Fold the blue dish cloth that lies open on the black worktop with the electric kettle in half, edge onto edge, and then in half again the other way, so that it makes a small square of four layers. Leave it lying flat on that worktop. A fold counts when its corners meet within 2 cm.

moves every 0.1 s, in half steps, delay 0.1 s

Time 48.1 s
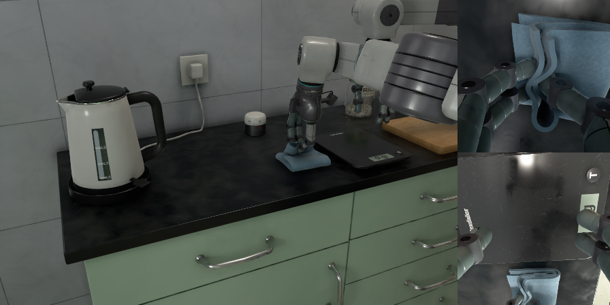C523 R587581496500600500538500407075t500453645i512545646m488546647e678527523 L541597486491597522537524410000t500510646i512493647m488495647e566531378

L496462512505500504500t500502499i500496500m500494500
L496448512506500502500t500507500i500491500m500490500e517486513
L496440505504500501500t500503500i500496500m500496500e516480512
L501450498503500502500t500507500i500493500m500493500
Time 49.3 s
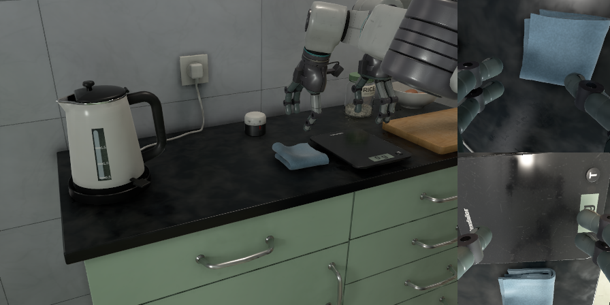C523 R587581496500600500538500407075t500453645i512545646m488546647e678527523 L542579485487595528536531412055t500537645i512465647m488465647e563520372

hold
hold
hold
Rt500495500i500505500m500505500 L486494482497500498500
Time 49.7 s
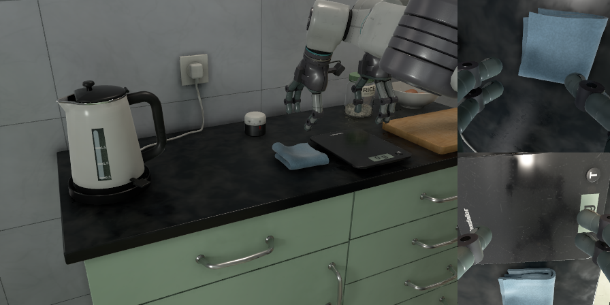C523 R587581496500600500537500407075t500453645i512545646m488546647e678527523 L542578484486595529536532412055t500537645i512464647m488464647e562519370

R501496496t500489500i500511500m500511500 L470494467492500494500
R494498495t500484500i500516500m500516500 L454494455488500493500e498506499
R486502492t500482500i500518500m500518500 L448494450485500493500
R479504491t500485501i500514501m500518500 L444492447485500493500
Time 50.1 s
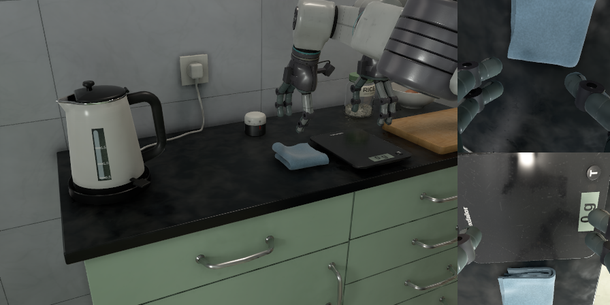C523 R586582496500600500538500407106t500438646i512561647m488561647e676526523 L533577476490597521537524410055t500537645i512464647m488464647e561520369

R470506490t500488500i500512500 L446496446483500492500
R460506487i500507500 L443494443483500492500
R453506482 L446494446485500493500
R451506482 L447492444485500493500
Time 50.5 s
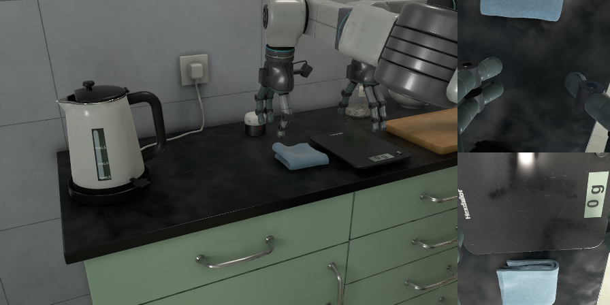C523 R578584494500600500537500407126t500426646i512573647m488573647e667524522 L521577465496599510538511408055t500537645i512464647m488464647e560522369

R451508482502498501500 L447494447485500493500
R451508482 L457494454486500495500
R451510482 L473496467491500496500
R451510485 L487496480
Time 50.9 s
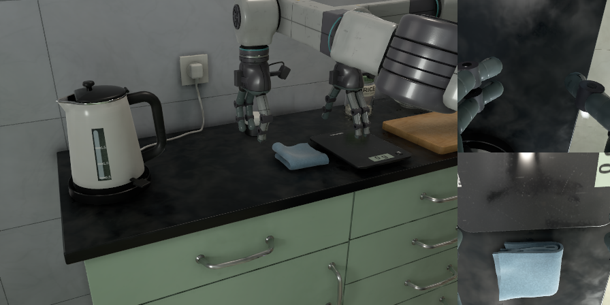C523 R567586490500600500538500408126t500425646i512573647m488573647e656522520 L511576457501600501538501407055t500537645i512464647m488464647e563525374

R452512484 L499498489497500500500
R452516484e445496480
R455518483
R460520487
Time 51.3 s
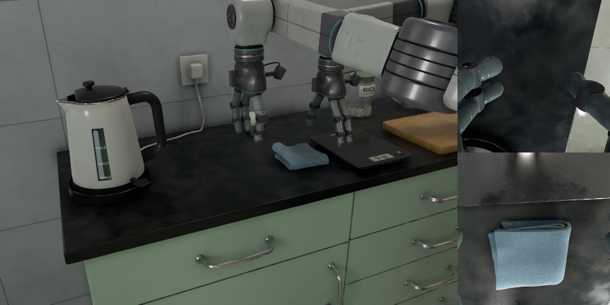C523 R556590488500600500538500408126t500425646i512573647m488573647e646521516 L510576456501600500538499407055t500537645i512464647m488464647e565526376

R467522487
R479520491
R486514492
R494506495 L506496492
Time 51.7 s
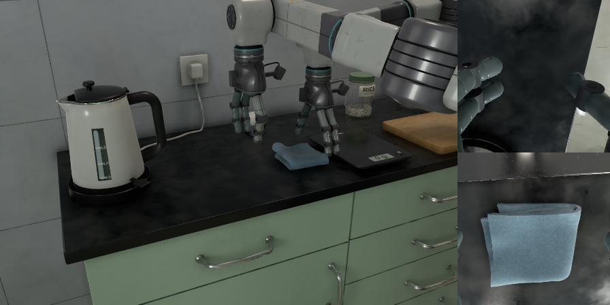C523 R551595486500600500538500408126t500425646i512573647m488573647e640523514 L510576456500600500538499407055t500537645i512464647m488464647e565526376

R500500497500498500500
R501496498
hold
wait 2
R501496496
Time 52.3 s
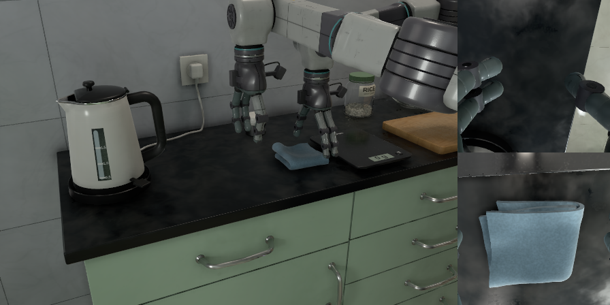C523 R550596486500600500539500408126t500425646i512573647m488573647e640523514 L510576456500600500538499407055t500537645i512464647m488464647e565526375

hold
R501496496
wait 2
R501508498
R501520498497502500500t500502500i500498500m500498500
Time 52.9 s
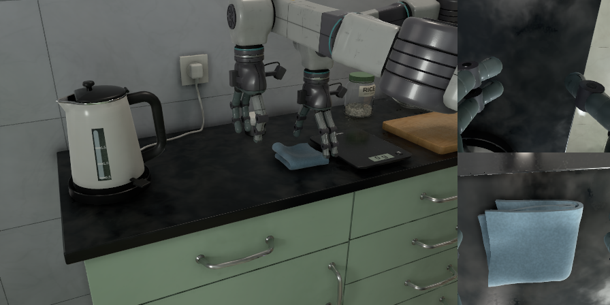C523 R550596486500600500539500408126t500425646i512573647m488573647e639523514 L510576456500600500538500407055t500537645i512464647m488464647e565526375

R501528498t500504502i500497501m500497501
R501528498t500502500i500499500m500499500
R501522498t500503501i500498501m500498501
R501514498t500514503i500489503m500489503
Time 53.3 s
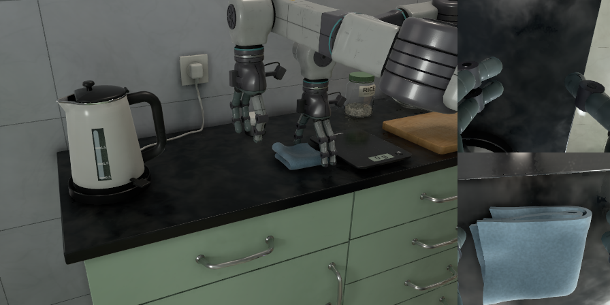C523 R550602486500600499538499408125t500429646i512571647m488571647e639526514 L510576456500600500538499407055t500537645i512464647m488464647e565526375

R501506498t500501499i500498499m500498499
Rt500508502i500494502m500494502
Rt500519502i500486502m500486502
Rt500522503i500484503m500484503
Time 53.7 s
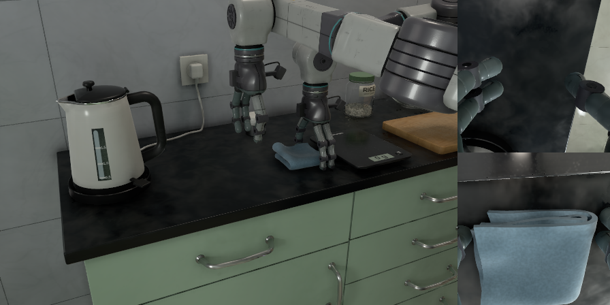C523 R550604486500600499538499408107t500438649i512563650m488562650e639526514 L510576456500600500538500407055t500537645i512464647m488464647e565526375

R502498497t500526501i500481502m500481502
Rt500516499i500489500m500489500
Rt500505498i500498498m500498498
Rt500496498i500504498m500504498
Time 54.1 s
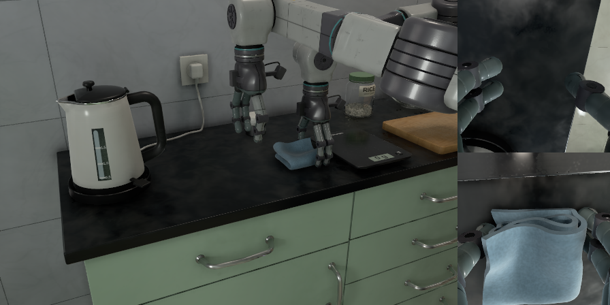C523 R550603486500600499538499408070t500459649i512546651m488545651e639526514 L510576456500600500538500407055t500537645i512464647m488464647e565526375

Rt500489499i500508498m500509498
R502498497498500499500t500483499i500512498m500512498
R502498497t500481497i500514497m500514497
Rt500483497
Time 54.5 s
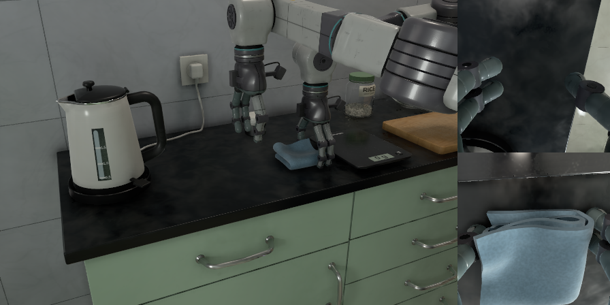C523 R550604486501600498538498408098t500443648i512558648m488558648e639527514 L510576456500600500538499407055t500537645i512464647m488464647e565526375

Rt500487497
Rt500495499
Rt500501500
Ri500501500
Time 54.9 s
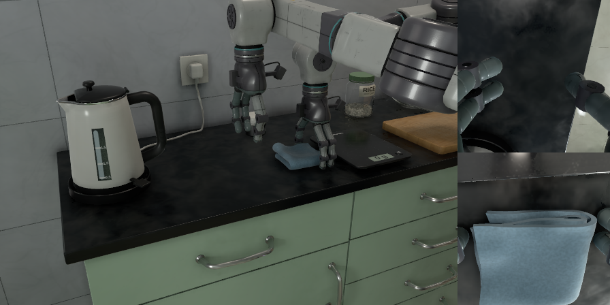C523 R550604486500600498538498408112t500434645i512564646m488563646e639527514 L510576456500600500538500407055t500537645i512464647m488464647e565526375

hold
Rt500502500i500499500m500499500
R502496497t500506501i500495501m500496501
R502494494t500502500i500498500m500497500
R503494492t500503501i500497501m500497501
R503494492t500512501i500491501m500490501
R503494492t500503500i500496500m500497500
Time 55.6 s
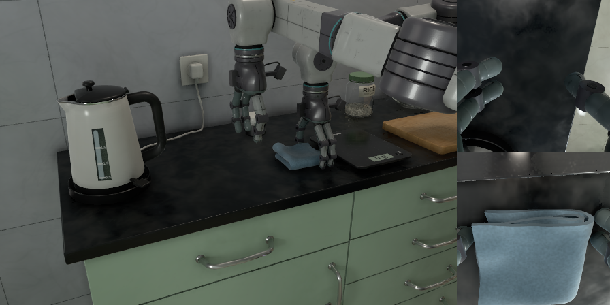C523 R550603485500600498538498408106t500438646i512561647m488560647e639526514 L510576456500600500538499407055t500537645i512464647m488464647e565526375

R503494492t500501499
Rt500502500i500497500m500497500
R502496497t500514501i500489501m500489501
Rt500520500i500485500m500484500
